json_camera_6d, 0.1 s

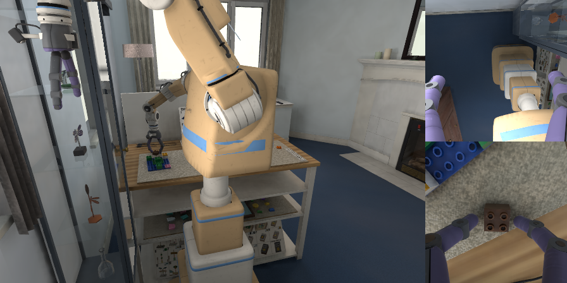R -368 63 1564, 1 94 35, -95 -11 30, 44, tips 0 -31 146, 0 30 147. L -328 -103 548, -4 94 34, -24 -34 91, 126, tips 0 75 146, 0 -74 147. Base. Camera 641, -1 -94 -35
{"right": {"position": [-0.368, 0.063, 1.564], "rotation": [-0.317, 0.335, -0.887, -0.948, -0.107, 0.298], "gripper": 0.044, "thumb": [0.000, -0.031, 0.146], "index": [0.000, 0.030, 0.147]}, "left": {"position": [-0.328, -0.103, 0.548], "rotation": [-0.969, 0.050, -0.240, -0.243, -0.341, 0.908], "gripper": 0.126, "thumb": [0.000, 0.075, 0.146], "index": [0.000, -0.074, 0.147]}, "base": [0.000, 0.000, 0.000]}

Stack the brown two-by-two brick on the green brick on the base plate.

{"right": {"position": [-0.368, 0.063, 1.564], "rotation": [-0.317, 0.335, -0.887, -0.948, -0.108, 0.298], "gripper": 0.030, "thumb": [0.000, -0.022, 0.146], "index": [0.000, 0.021, 0.147]}, "left": {"position": [-0.328, -0.103, 0.548], "rotation": [-0.969, 0.049, -0.241, -0.243, -0.341, 0.908], "gripper": 0.126, "thumb": [0.000, 0.075, 0.146], "index": [0.000, -0.074, 0.147]}, "base": [0.000, 0.000, 0.000]}
